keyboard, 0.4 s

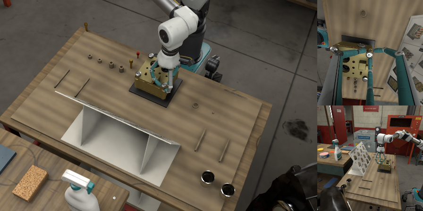R 99 1124 857, 0 100 0, -73 0 -68, 29, tips 0 -21 199, 17 10 199, -19 11 199. Base. Camera 1250, 5 83 56, 100 -7 0

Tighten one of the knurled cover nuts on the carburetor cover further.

> a4 r3 w3 q18 z5 thumb 0 -2 0 index 1 1 0 middle -1 1 1
